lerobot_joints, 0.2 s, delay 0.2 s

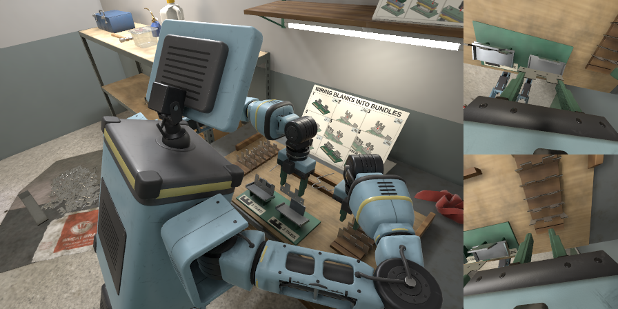R joints 113 59 -85 111 -88 94 -134, 463 -295 123, 0 1 -100, 12 -99 -1, 32. L joints 121 -5 -87 82 104 -93 94, 403 -112 165, -13 -1 -99, 11 -99 0, 64. Torso joints 431. Base. Camera -71 -578 800, 39 70 -60, 83 -55 -10
{"right_j1.pos": 113.2, "right_j2.pos": 58.8, "right_j3.pos": -84.5, "right_j4.pos": 111.4, "right_j5.pos": -88.1, "right_j6.pos": 94.4, "right_j7.pos": -134.3, "right_grip.pos": 29, "left_j1.pos": 121.2, "left_j2.pos": -4.6, "left_j3.pos": -86.9, "left_j4.pos": 81.8, "left_j5.pos": 104.1, "left_j6.pos": -93.2, "left_j7.pos": 93.8, "left_grip.pos": 58, "t1.pos": 431.2, "forward.pos": 0.0, "left.pos": 0.0, "turn_left.pos": 0.0}

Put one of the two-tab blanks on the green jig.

{"right_j1.pos": 109.2, "right_j2.pos": 61.0, "right_j3.pos": -85.9, "right_j4.pos": 110.1, "right_j5.pos": -91.9, "right_j6.pos": 90.7, "right_j7.pos": -137.9, "right_grip.pos": 29, "left_j1.pos": 117.2, "left_j2.pos": -7.4, "left_j3.pos": -89.7, "left_j4.pos": 78.5, "left_j5.pos": 100.2, "left_j6.pos": -90.1, "left_j7.pos": 92.5, "left_grip.pos": 50, "t1.pos": 431.0, "forward.pos": 0.0, "left.pos": 0.0, "turn_left.pos": 0.0}
